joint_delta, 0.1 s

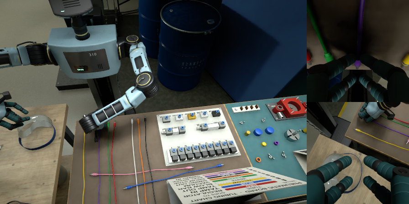R joints 128 63 -108 96 134 -99 14, 418 -245 1142, -18 39 -90, 91 42 0, 17, tips 19 -17 131, 19 16 131, -19 16 131, -19 -16 131. L joints 94 13 -111 89 -57 80 -22, 338 1 888, -50 0 -87, 0 -100 0, 5, tips 19 10 131, 19 -11 131, -19 -10 131, -19 10 131. Torso joints 686. Base. Camera 856 201 1786, -56 11 -82, 16 99 3

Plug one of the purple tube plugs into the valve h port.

R500500500500500500500501t500500500i500500500m500500500r500500500 L505513497562493474539501t500500500i500501500m500500500r500500500 B500500500
